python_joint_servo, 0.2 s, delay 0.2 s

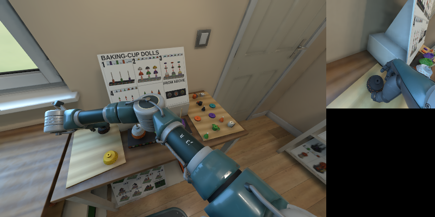R joints 87 -17 -97 63 -126 102 -36, 571 211 811, 26 15 -95, 50 -86 0, 44, tips 15 6 125, 15 87 125, 6 44 74, -10 40 66, -21 39 60. Torso joints 554. Base. Head -14 43. Camera 134 -20 1280, 71 -18 -69, -25 -97 0
arm.servo_j([1.513, -0.299, -1.697, 1.099, -2.198, 1.783, -0.621])
arm.gripper.move(0.044)
arm.move_thumb(0.015, 0.006, 0.125)
arm.move_index(0.015, 0.087, 0.125)
arm.move_middle(0.006, 0.044, 0.074)
arm.move_ring(-0.010, 0.040, 0.066)
arm.move_little(-0.021, 0.039, 0.060)
torso.move(0.554)
base.move(0.000, 0.000, 0.000)
head.move(-0.251, 0.752)

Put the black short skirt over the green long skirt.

arm.servo_j([1.494, -0.301, -1.717, 1.091, -2.208, 1.764, -0.611])
